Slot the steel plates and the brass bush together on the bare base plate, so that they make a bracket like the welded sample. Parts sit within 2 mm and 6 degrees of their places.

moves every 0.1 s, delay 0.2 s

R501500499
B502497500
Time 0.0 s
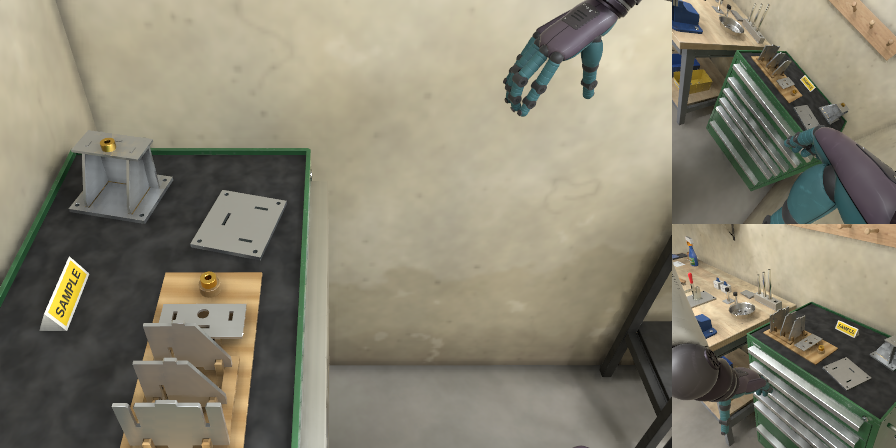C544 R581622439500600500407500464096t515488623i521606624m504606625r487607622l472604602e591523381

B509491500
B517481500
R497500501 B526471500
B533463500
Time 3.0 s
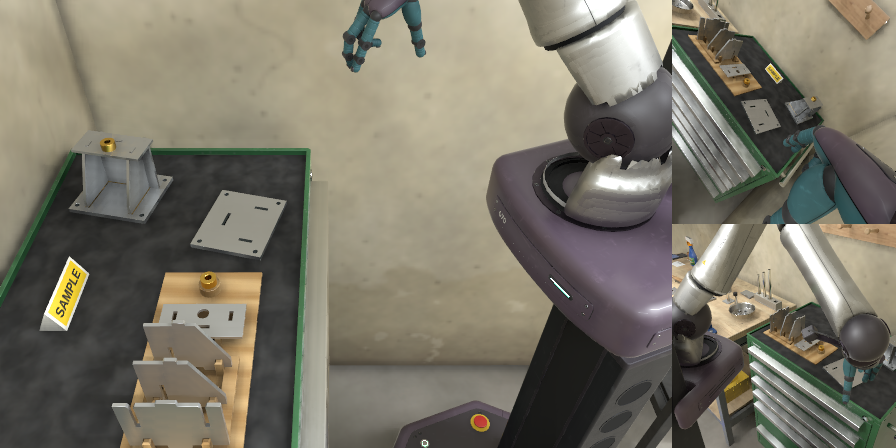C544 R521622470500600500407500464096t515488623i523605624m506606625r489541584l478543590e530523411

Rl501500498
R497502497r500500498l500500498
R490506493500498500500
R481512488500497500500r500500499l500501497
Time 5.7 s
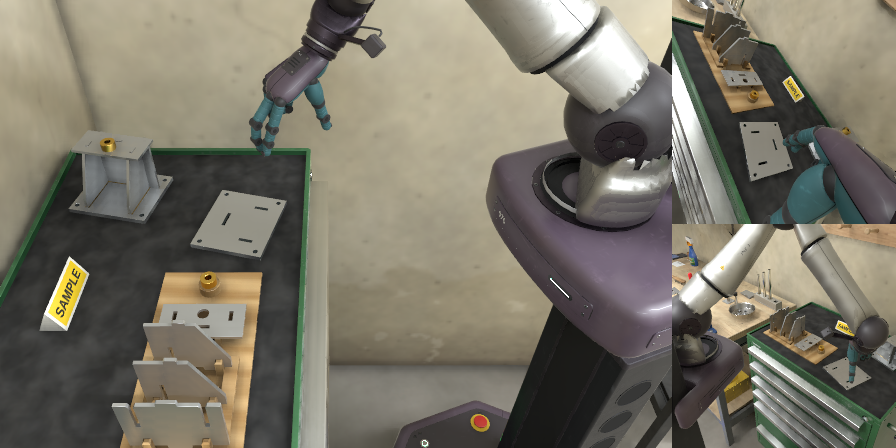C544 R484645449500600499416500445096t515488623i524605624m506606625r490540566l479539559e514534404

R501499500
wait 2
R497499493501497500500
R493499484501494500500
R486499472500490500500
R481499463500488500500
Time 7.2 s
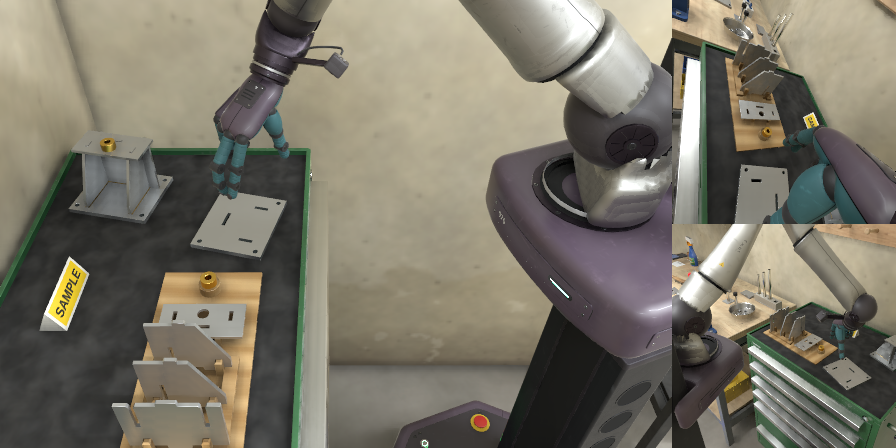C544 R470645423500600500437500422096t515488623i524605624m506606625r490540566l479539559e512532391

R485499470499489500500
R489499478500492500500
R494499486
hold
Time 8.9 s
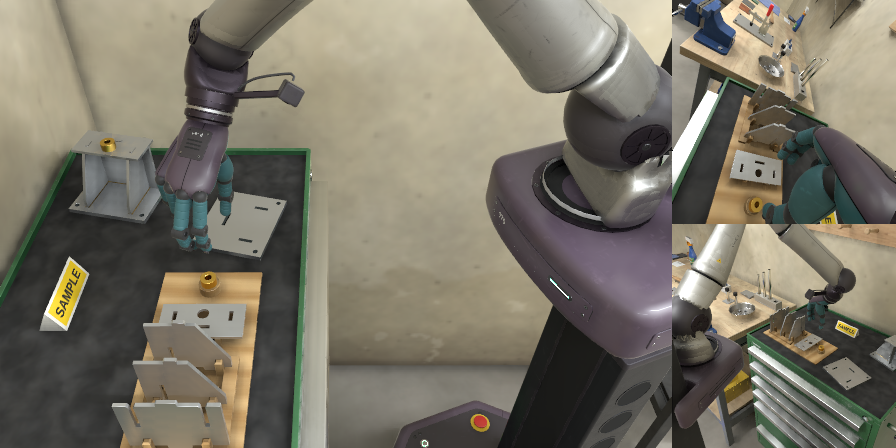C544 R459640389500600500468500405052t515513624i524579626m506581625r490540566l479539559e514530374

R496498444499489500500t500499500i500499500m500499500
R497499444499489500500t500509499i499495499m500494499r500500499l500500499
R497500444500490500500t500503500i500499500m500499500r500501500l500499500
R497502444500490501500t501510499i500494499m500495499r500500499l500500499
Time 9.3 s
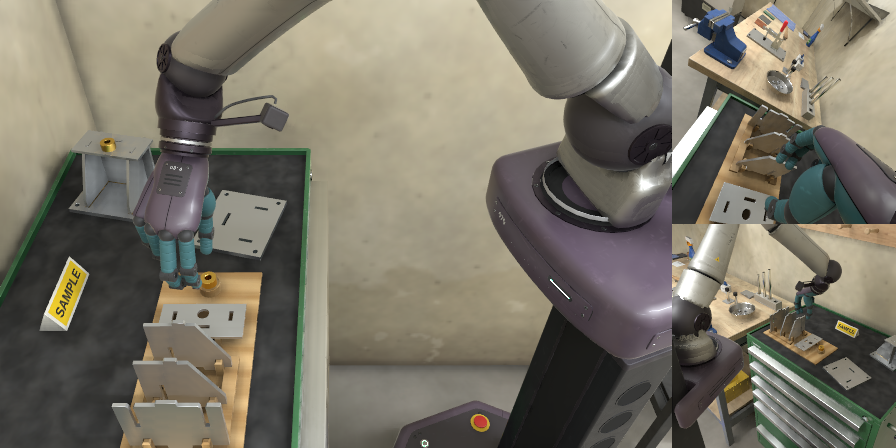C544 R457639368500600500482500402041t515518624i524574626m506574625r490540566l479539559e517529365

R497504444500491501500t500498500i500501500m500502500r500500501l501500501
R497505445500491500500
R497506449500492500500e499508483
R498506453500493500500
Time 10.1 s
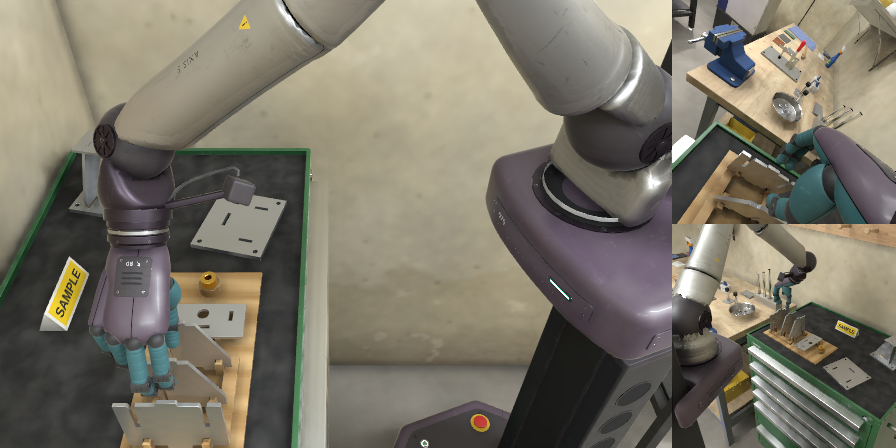C544 R455642337500600501500501400037t515521624i523573625m507573625r490540566l479539560e517533354

hold
hold
hold
hold
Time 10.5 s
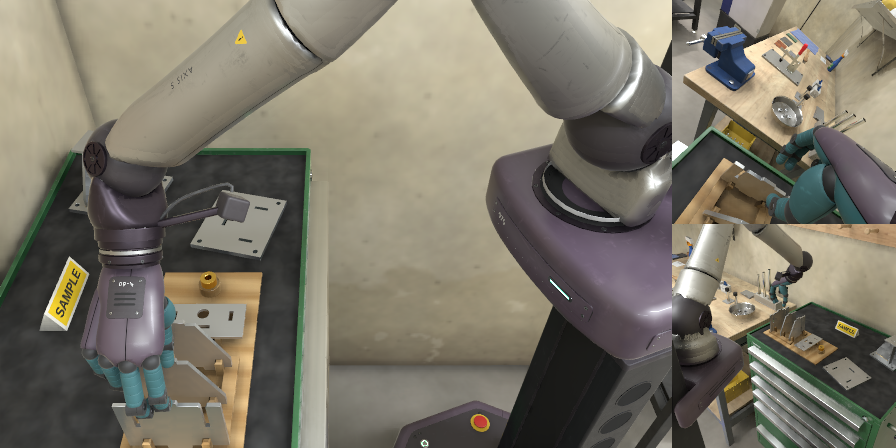C544 R454643333500600500501500400037t515521624i523573625m507573625r490540566l479539560e517534353

hold
hold
R501499502
hold
R500499502
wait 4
R502505501
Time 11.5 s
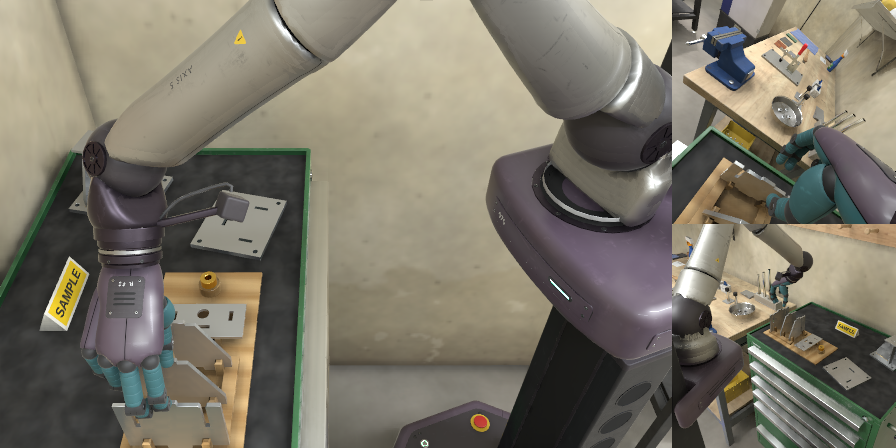C544 R454643334500600500501500400037t515521624i523573625m507573625r490540566l479539560e516534353

R502511500
R501520500500501501500
R500525499
R500526499
R500525499
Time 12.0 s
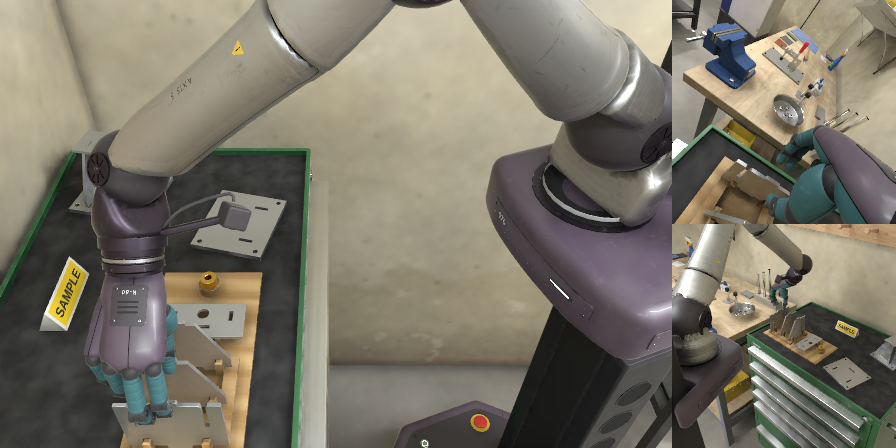C544 R454648333500600500501500400037t515521624i523573625m507573625r490540566l479539560e514536353

R500520500
R501516501
R501510501
R501505501
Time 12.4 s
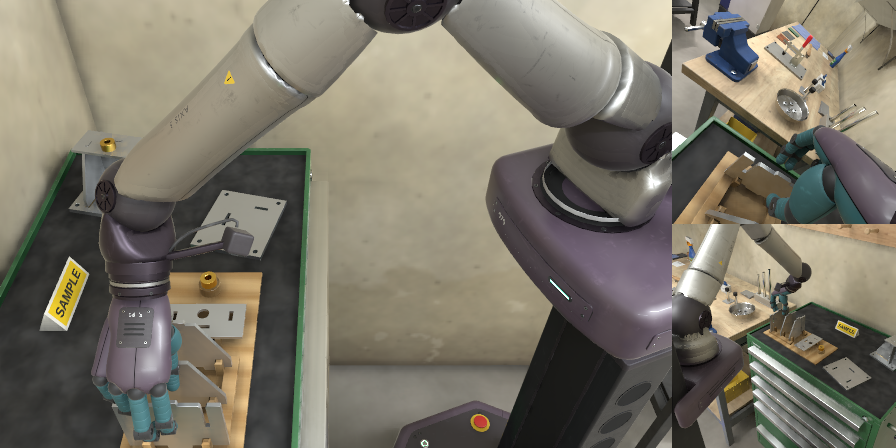C544 R454654333500600500500500400037t515521624i523573625m507573625r490540566l479539560e512540352

hold
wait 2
Rt500504500i500496500m500496500
hold
Ri500496500m500496500
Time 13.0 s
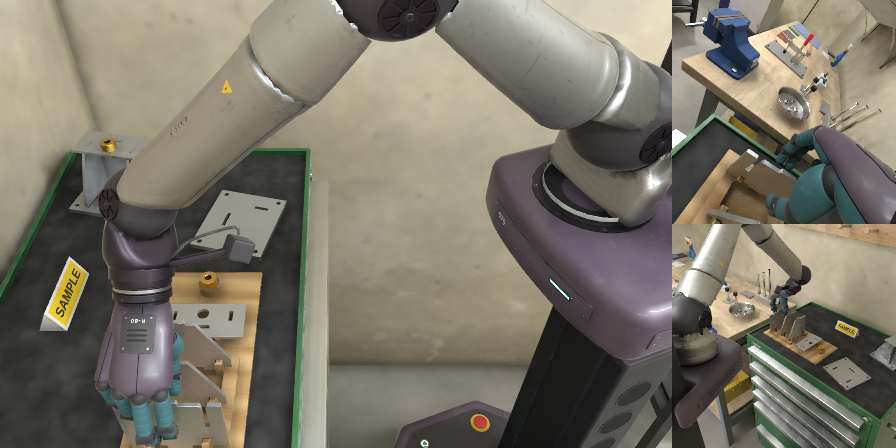C544 R454656333500600500500500400037t515521624i523573625m507573625r490540566l479539560e511541352

Rt500503500i500496500m500496500
Rt500503500i500496500m500496500
Ri500496500m500496500
Rt500503500i500496500m500496500
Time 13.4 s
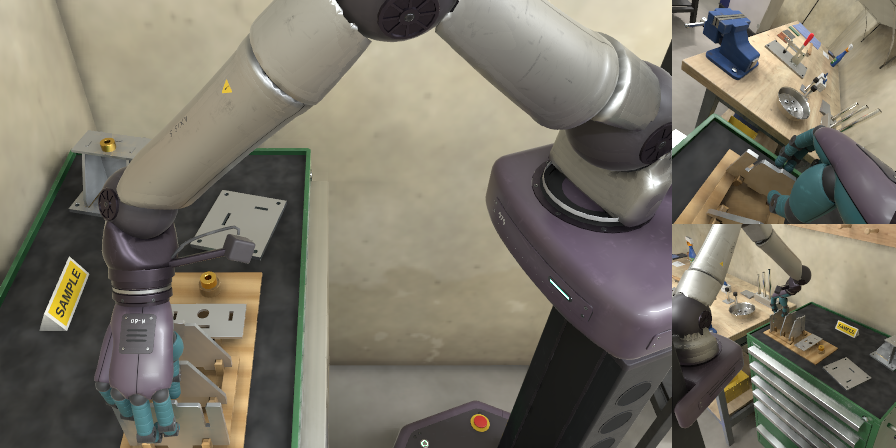C544 R454656333500600500500500400028t515525624i523568625m507568625r490540566l479539560e511541352

Rt500503500i500496500m500496500
Rt500503500i500496500m500496500
Rt500503500i500496500m500496500
Rt500503500i500496500m500496500
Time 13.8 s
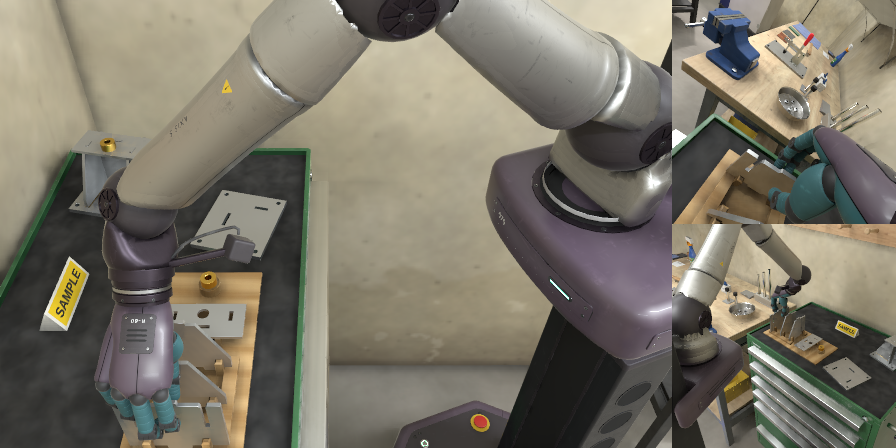C544 R454656333500600500500500400019t515529624i523562625m506563625r490540566l479539560e511541352

Rt500503500i500495500m500496500
Rt499504500i500495500m500495500
Ri500495500m500495500
Rt500504500i500495500m500495500
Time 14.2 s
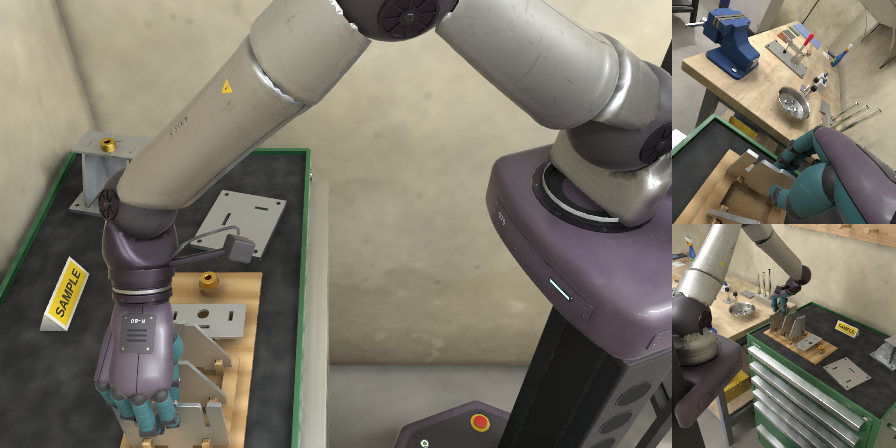C544 R454656333500600500500500400011t516532624i523558625m506558625r490540566l479539560e511541352

Rt500504500i500495500m500495500
Rt500504500i500500499m500501500
Rt501507498i499496498m499497498r500500499l500500499
Rt503522491i497489495m499490494r500500497l500500498
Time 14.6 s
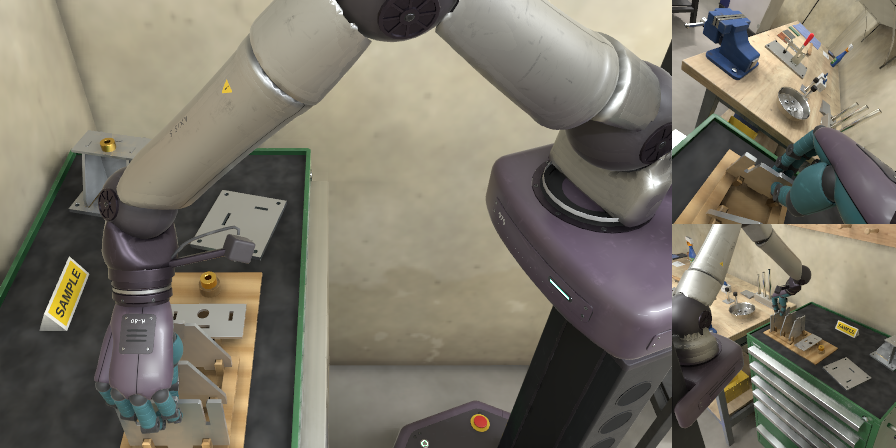C544 R454656333500600500500500400003t515535624i524553626m507553626r490540566l479539560e511541352

Rt505533483i495481492m498482490l500500497
Rt505535480i495480490m498481489r500500497
Rt505536480i494479490r500500497l501500497
R501499501i493480490r500500497
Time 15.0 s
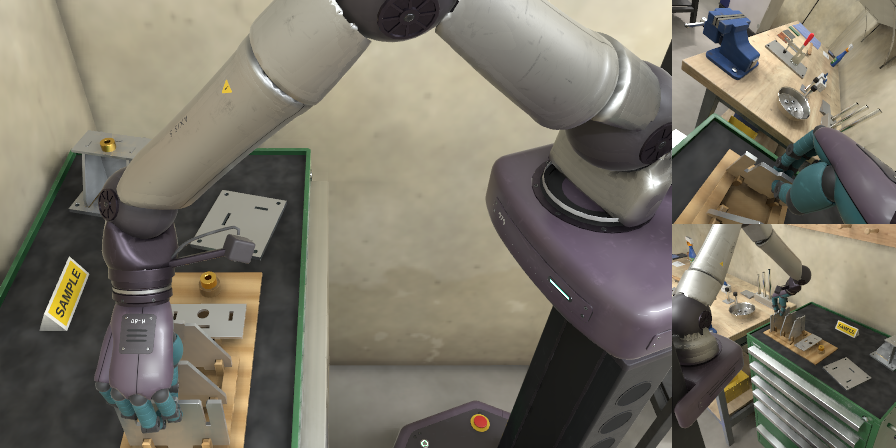C544 R454656333500600500500500400000t515538624i524552625m507552625r490540564l479539558e511541352

Rr500500497l501501498
Rm498482489r500500497l500500498
hold
Rr500501497l500500498
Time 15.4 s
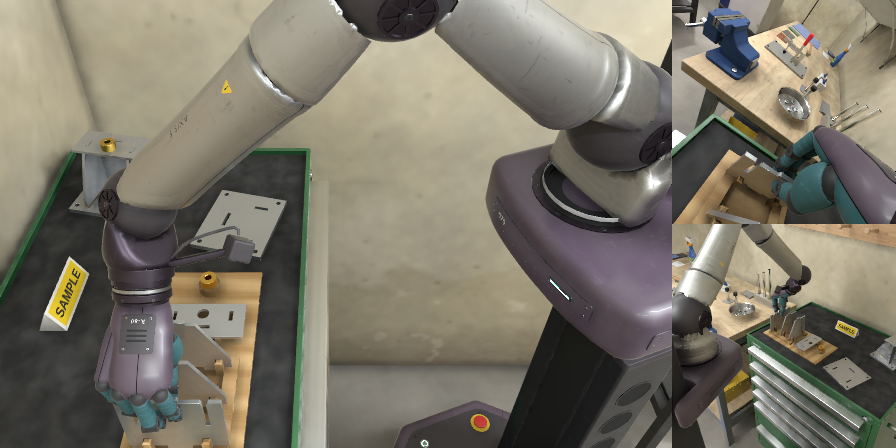C544 R454656333500600500500500400000t515538624i524551625m506552625r490540559l479540554e511541352

R501498501
R500495500
R500491500r500501499l500501499
R500486500
R500482500
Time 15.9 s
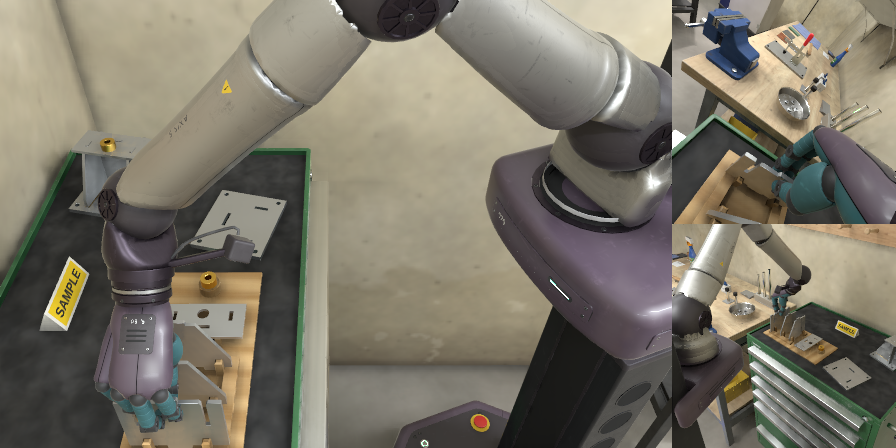C544 R454656333500600500500500400000t515538624i524551625m506552625r490541557l479540552e511541352

R501479500r499501499l500501499
R501474500
R501466501
R501460502
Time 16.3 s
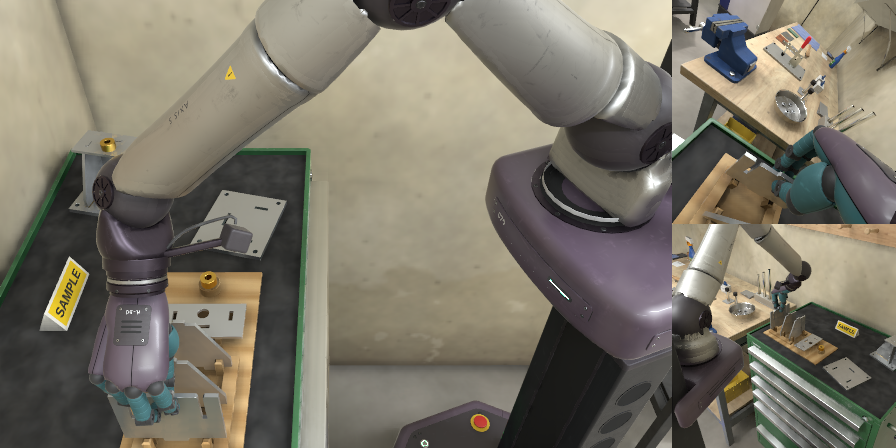C544 R454650332499600500500500400000t515538624i524551625m506552625r490542556l478542551e514538352

R501454502
R501453501
R501454501
R501459502
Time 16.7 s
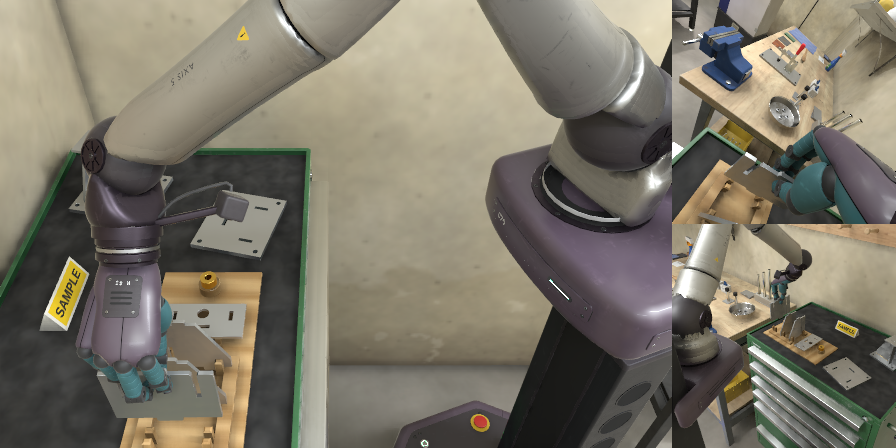C544 R454638333499600500500500400000t515538624i524551625m506552625r490542556l478542551e519531353

R501467502
R501476502
hold
hold
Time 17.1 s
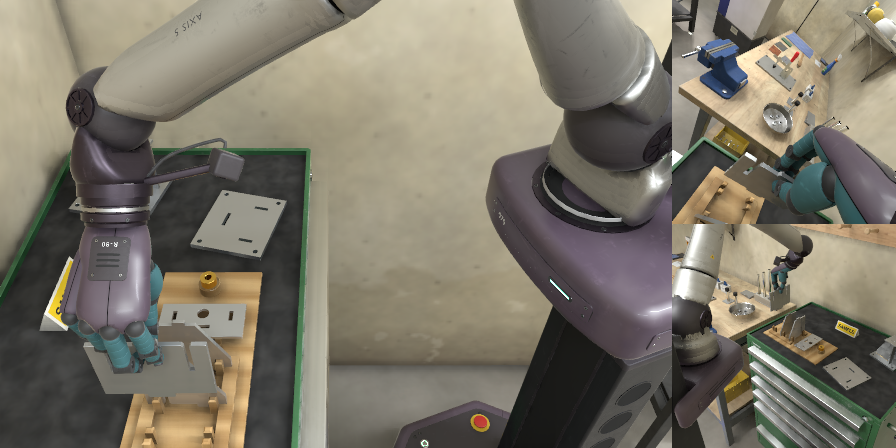C544 R454627333499600500500500400000t515538624i524551625m506552625r490542556l478542551e524527354

hold
hold
R500498507500504500500
R500498515500507500500
R499498526500513500500
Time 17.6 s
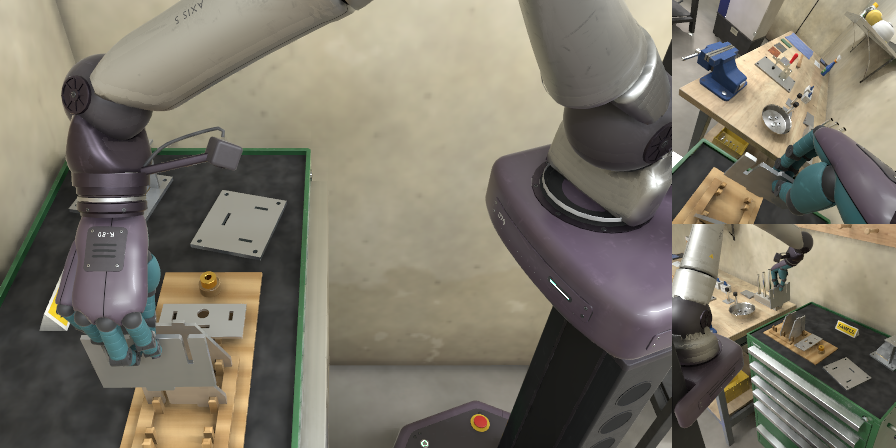C544 R454626333500600500500500400000t515538624i524551625m506552625r490542556l478542551e524526354

R499499534500516500500
R499499539500519500500
R499498541500520500500
R500498542500521500500
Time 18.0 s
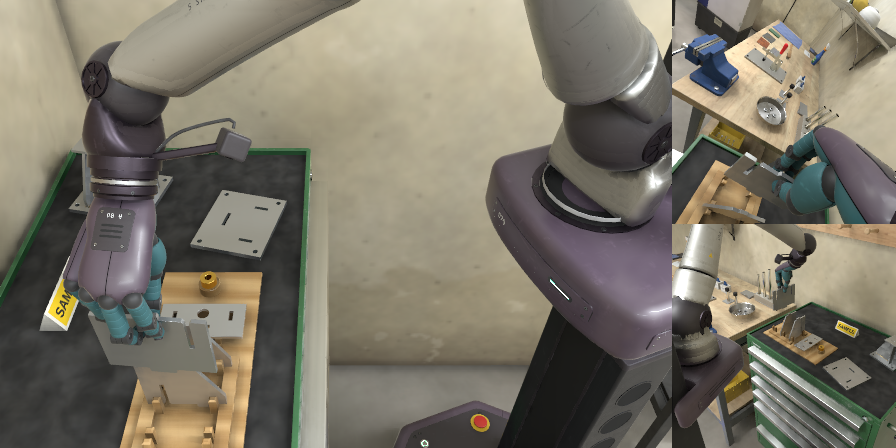C544 R454626340500600500487500401000t515538624i524551625m506552625r490542556l478542551e525525356

R499497543500521500500
R500498542500520500500t505536480i494479489r500501500
R499499542500520500500
R500499541500520500500
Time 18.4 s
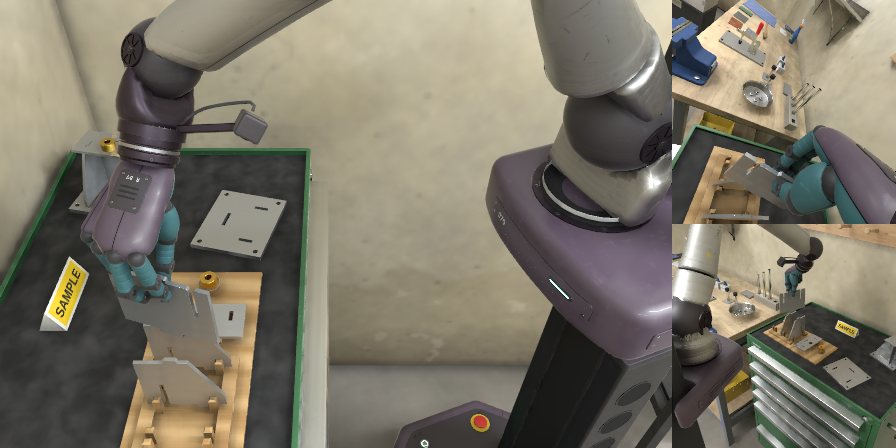C544 R453626353500600500466500406000t515538624i524551625m506552625r490542556l478542551e527522359

R500500541500521500500
R501500541501521500500
R501500540500521500500
R500499540500521500500e502496511
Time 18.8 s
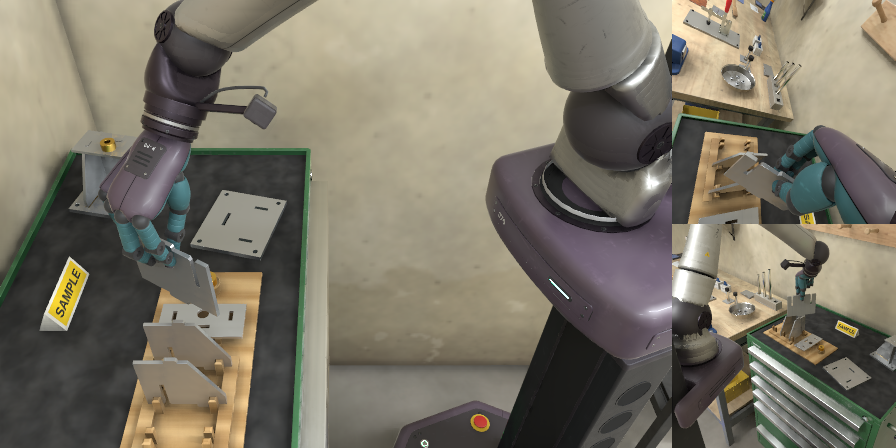C544 R453626367500600500444500417000t515538624i523551625m506552625r490543556l478542551e528520363

R501499540500520500500
R501500539500520500500
R502502539501521500500
R501503538501521500500
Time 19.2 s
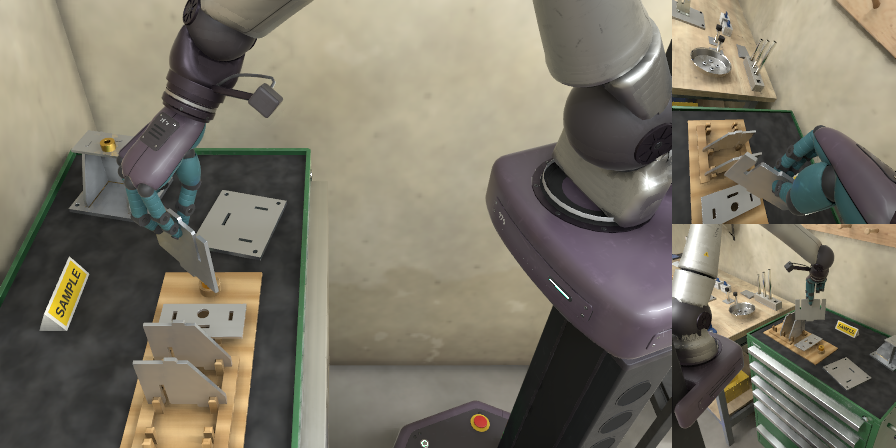C544 R453626379500600500427500432000t515538624i523551625m506552625r490543556l478542551e529519366

R500504538501521500500
R500505539500521500500
R499507539500521500500
R500508539500521500500
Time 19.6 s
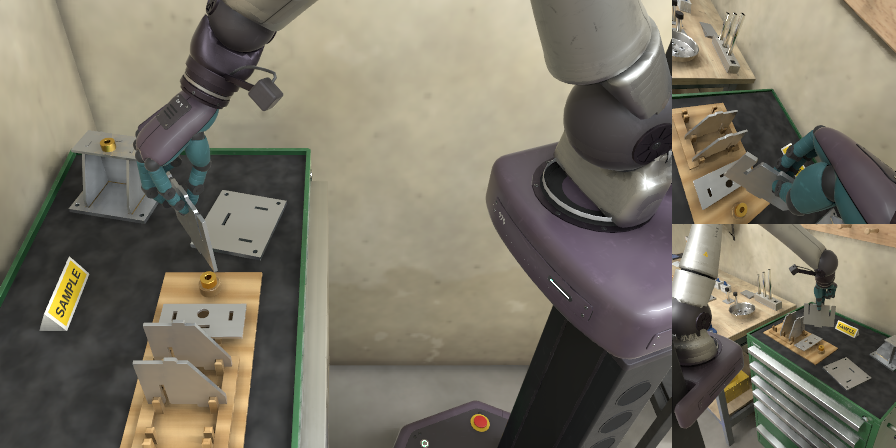C544 R453628391500600500413500450000t515538624i523551625m506552625r490543556l478542551e528519368

R501508538500521501500
R502509537500520501500
R502510538501520501500
R502512539501520500500
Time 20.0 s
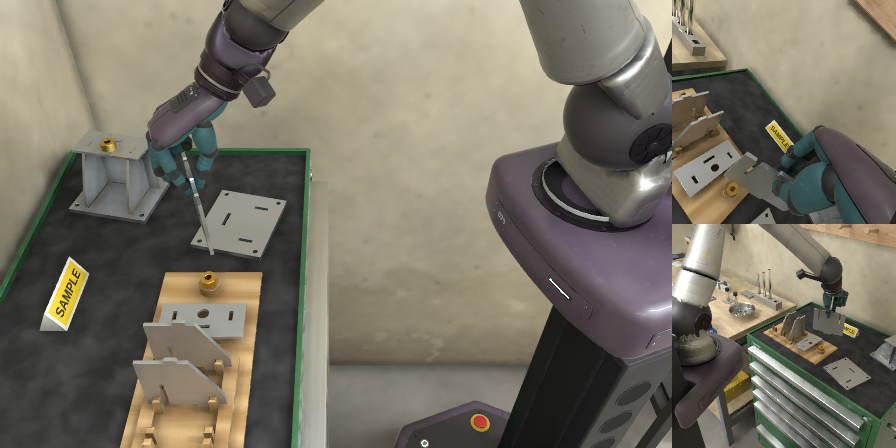C544 R453631403500600499404500471000t515538624i523551625m506552625r490543556l478542551e526521369

R502513539501520500500
R502514539500520500500
R502517539500520500500
R503523539500520501500
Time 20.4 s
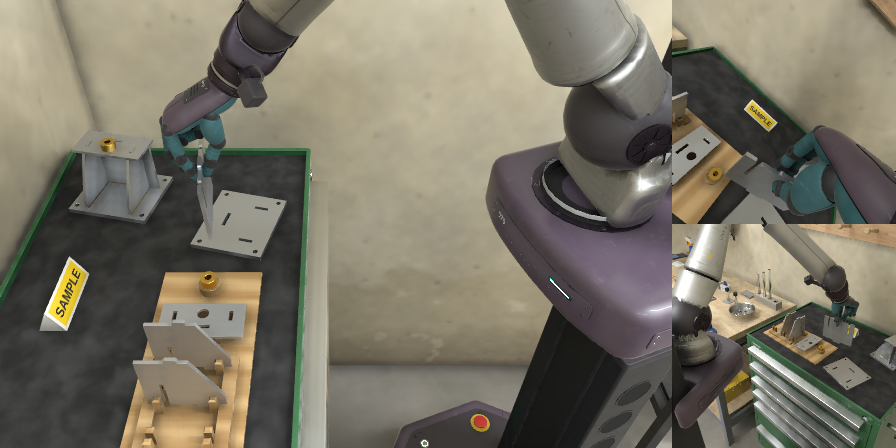C544 R453635413500600500401500489000t515538624i523551625m506552625r490543556l478542551e523523371

R503530538500520501500
R503534535501518501500
R503534532501516501500
R503529526501513501500
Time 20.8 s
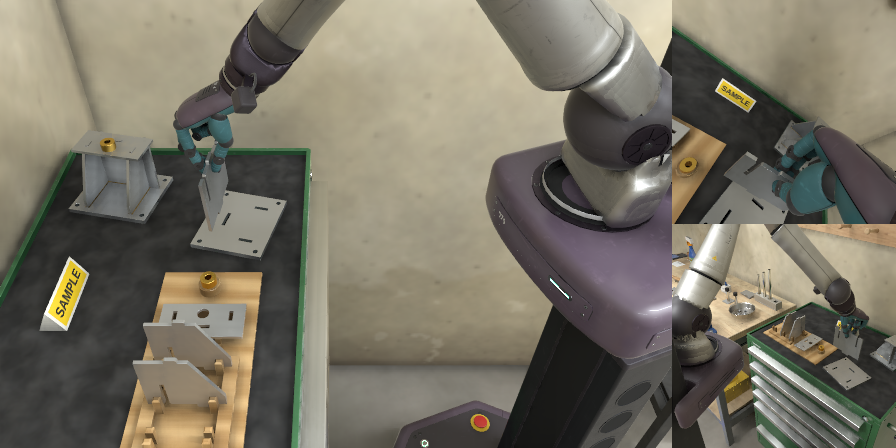C544 R453643425499600500401499511000t515538624i523551625m506552625r490543556l478542551e517528374

R503523520501510501500
R502514512
R502507505500503501500
hold
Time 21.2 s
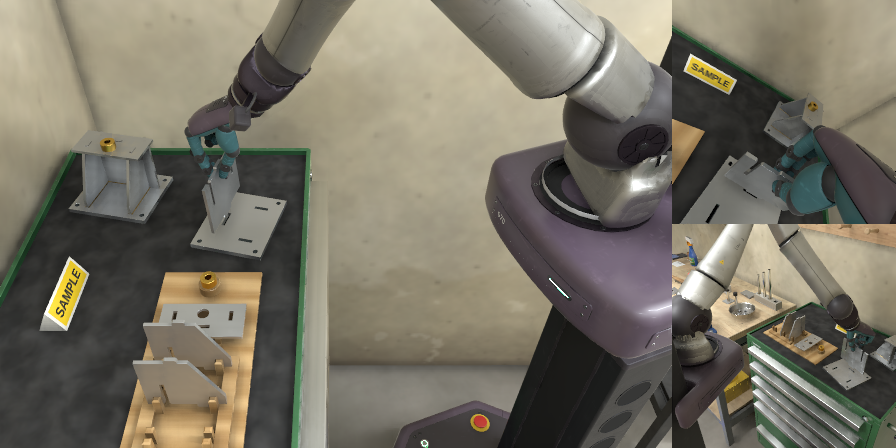C544 R454653434499600501403499525000t515538624i523551625m506552625r490543556l478542551e508536377

hold
hold
hold
R501498500
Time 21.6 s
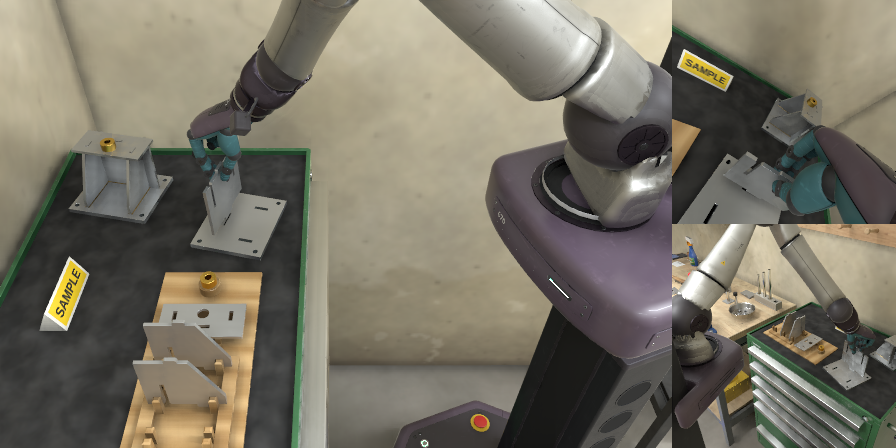C544 R454654434498600501403498526000t515538624i523551625m506552625r490543556l478542551e508537377

Rt504536481m499483490
R501497499
hold
hold
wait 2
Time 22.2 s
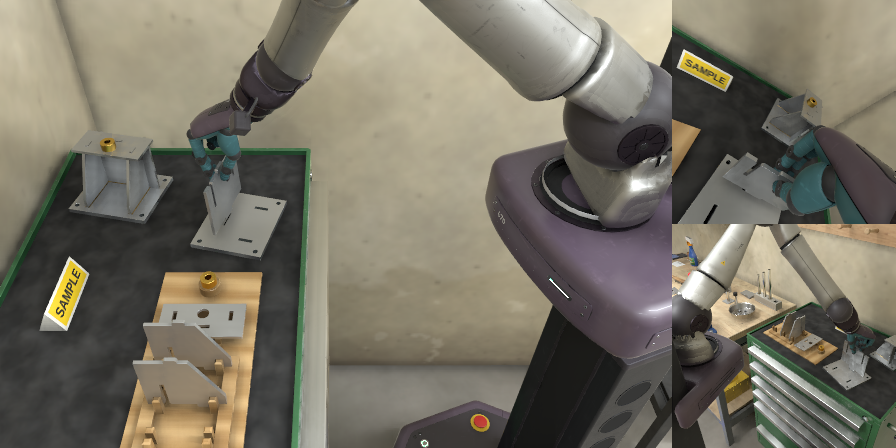C544 R454654434498600501403498526000t514538624i523551625m506552625r490543556l478542551e508537377

R501499500
R501501499501500501500
R501502499501501502500m499482489
R501502498
R501502498501501503500
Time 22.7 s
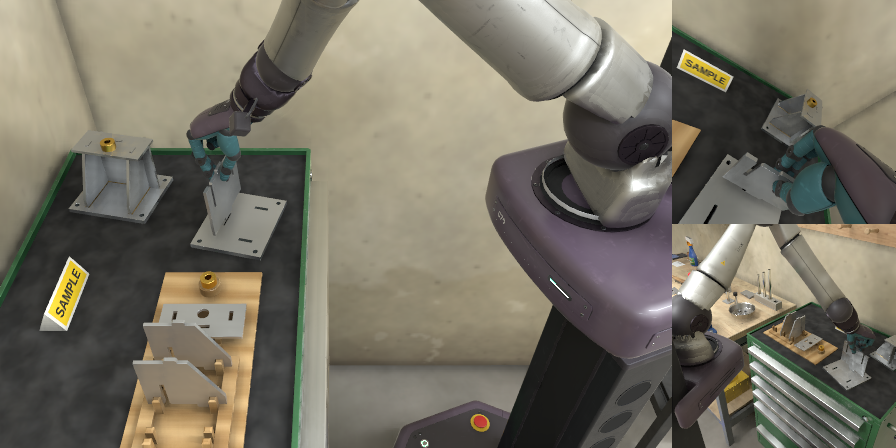C544 R454654434498600501403498526000t514538624i523551625m506552625r490543556l478542551e508537377

R501502498
hold
hold
hold
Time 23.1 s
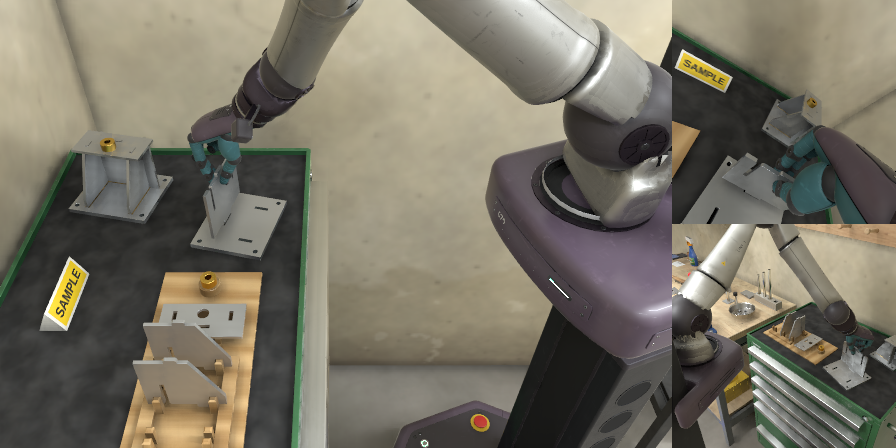C544 R454655433495600502404495527000t514538624i523551625m506552625r490543556l478542551e507538376

hold
R501499500500501501500
R500500501500502501500
hold
R501500500
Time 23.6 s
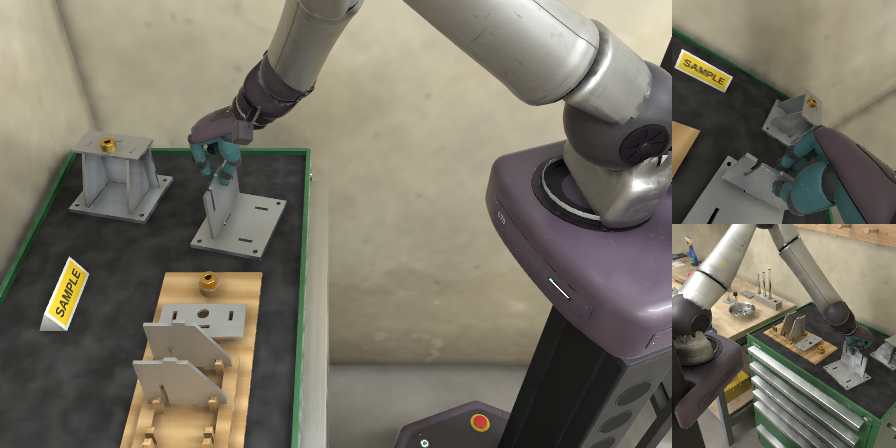C544 R454656433495600502404494527000t514538624i523551625m506552625r490543556l478542551e506539375

R501500499
hold
R501501499
R501502500
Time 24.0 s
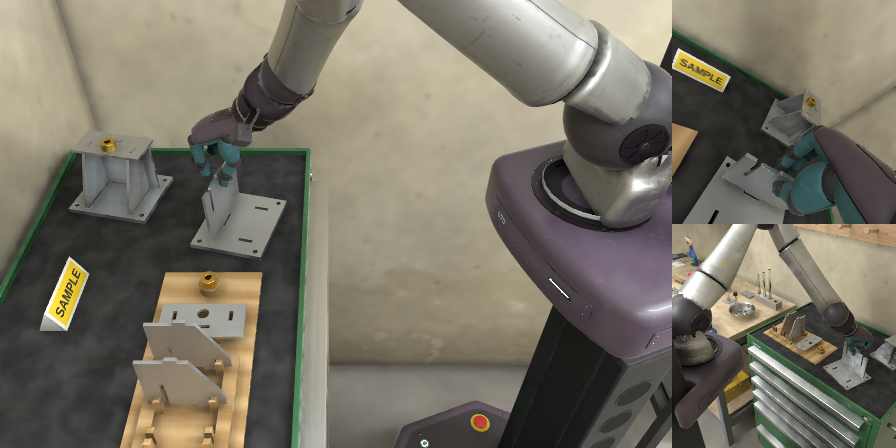C544 R453656434494600502404494529000t514538624i523551625m506552625r490543556l478542551e506540375

hold
hold
hold
hold
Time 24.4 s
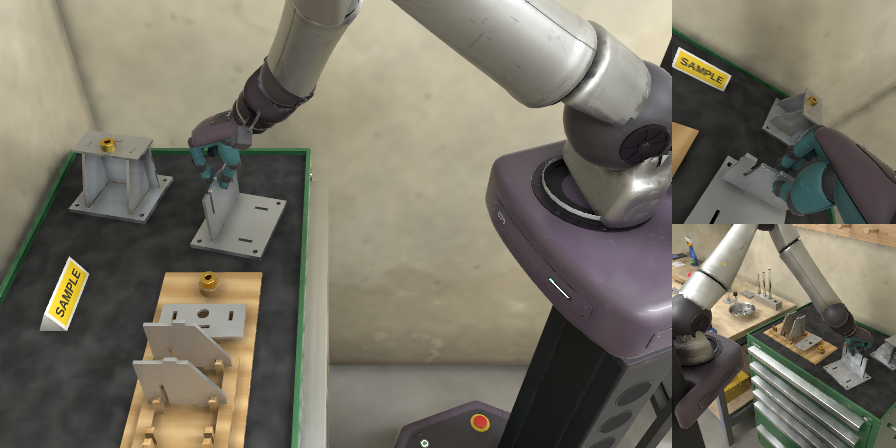C544 R453657433494600502404494529000t514538624i523551625m506552625r490543556l478542551e505540375

R502499499
hold
R502500499
R502500500
R503500500
R503500500
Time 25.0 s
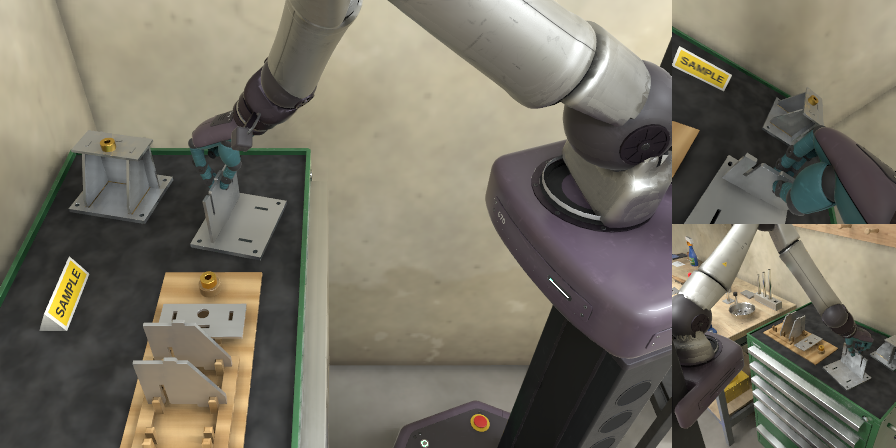C544 R453658433494600502404494529000t514538624i523551625m506552625r490543556l478542551e505541375

hold
hold
hold
R501501500t502519493i498489496m499490495
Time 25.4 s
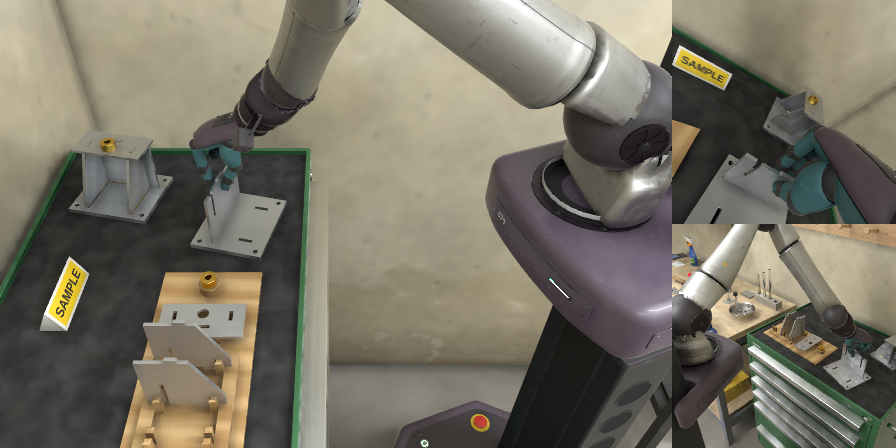C544 R454658433494600502404494529000t514538624i523551625m506552625r490543556l478542551e505541375

Rt500499500i500499500m500499500
Rt500498500i500502500m500502500
Rt500497500i500506501m501504500
Rt500492500i501515501m500512500r500499502l500499501
Rt501481499i499520499m500522499r500498504l501497503
Rt501486500i500517499m500517500r500499503l501498505
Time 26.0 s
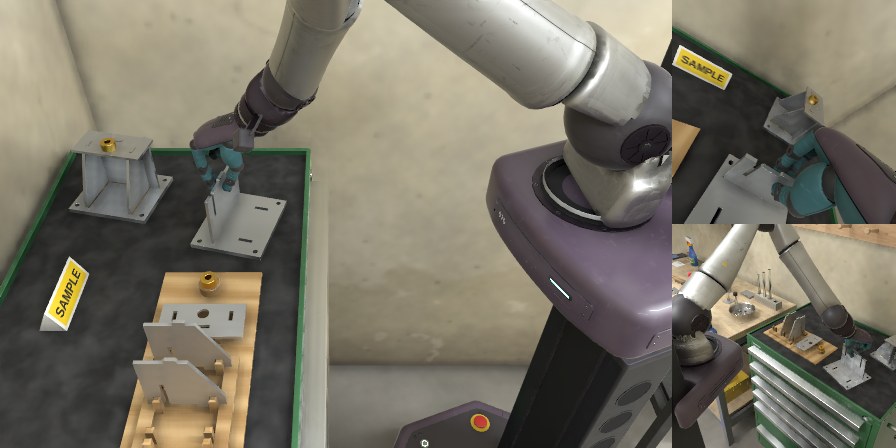C544 R454658433494600502404494529004t514535624i523553626m506554625r490543556l478542551e505541375

Rt501492500i500509499m500509500r500499506
Rt500500501l500500502
Rr500499505l500500502
R501497500t500501500r500500502
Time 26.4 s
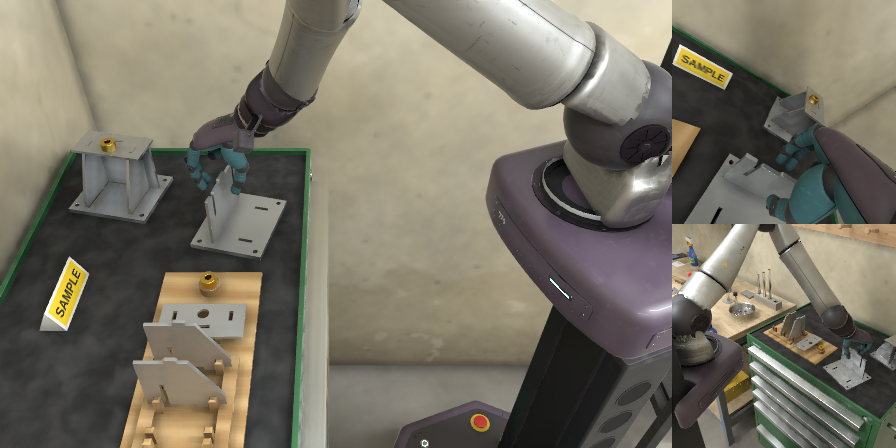C544 R454658433494600502404494529039t515520624i523573625m506574625r490541561l479539555e505541375

R502493500r500500502l500500502
R502487500
R502481501l500500502
R501475501e514482499
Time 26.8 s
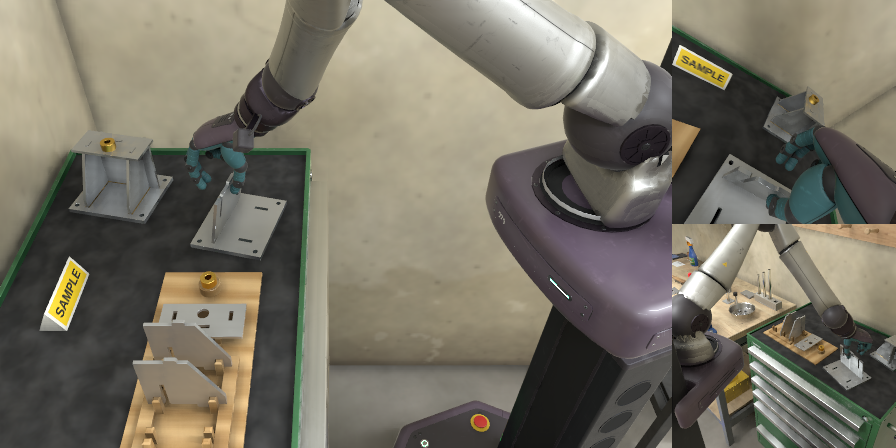C544 R454657433494600502404494529038t515521624i524573625m506573625r490540565l478539558e506540375

R501469500
R501471500l501500501
hold
hold
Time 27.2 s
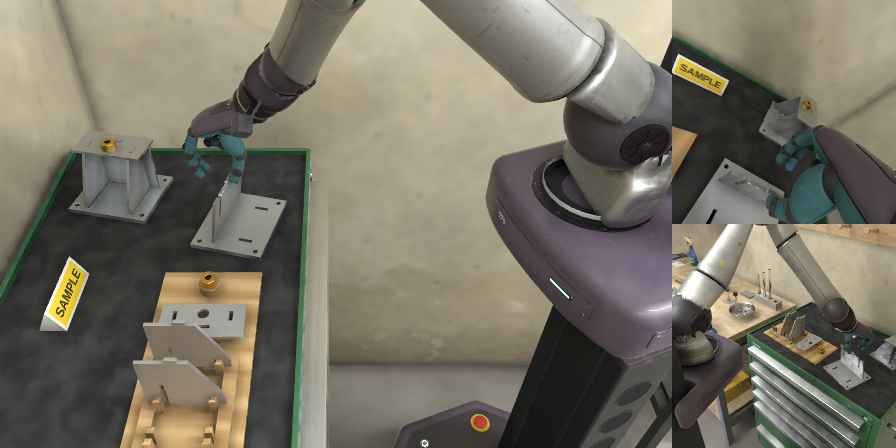C544 R454651433494600502404494529038t515521624i524573625m506573625r490540566l478539559e509536375

R501496500
hold
hold
hold
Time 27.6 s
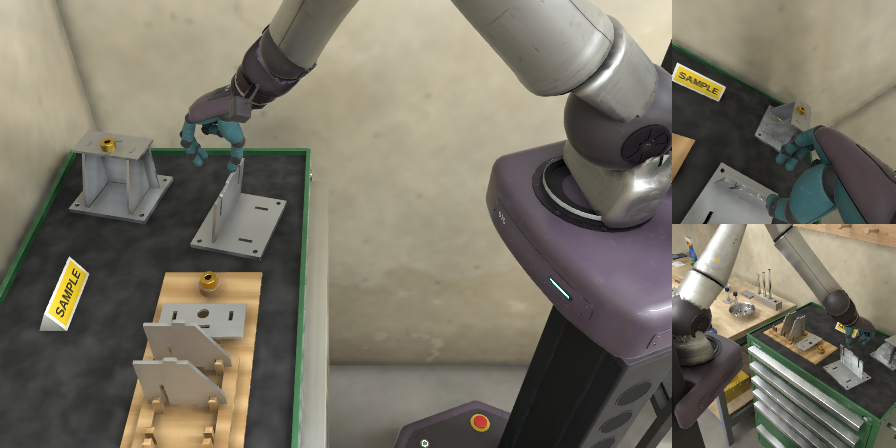C544 R454646433494600502404494529038t515521624i524573625m506573625r490540566l479539560e512532375

R504502500500499499500t500504500i500495500m500495500
R507504499499497497500
R510509499499496496500t500504500i500495500
R511512499498496496500t500504499m500498499
R509515499499497497500t501514497i499493498m500493498r500500498l500500498
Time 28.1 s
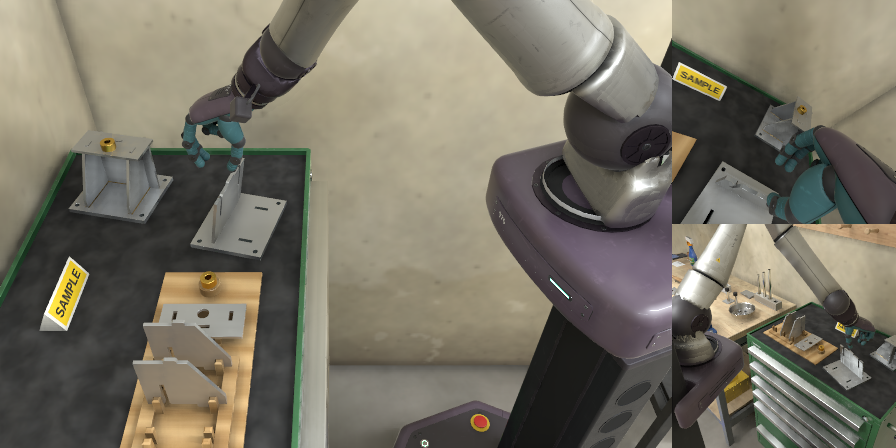C544 R455647433495600502404495528032t515523624i524570625m506570625r490540566l479539560e512532375

R506517499t500503500i500497500m500498500r500499500l500500499
R504517499t501509498i499494499m500495499r500500498l500500498
R503516499t500493502i501504501m500504501r500500501l500500501
R502513500
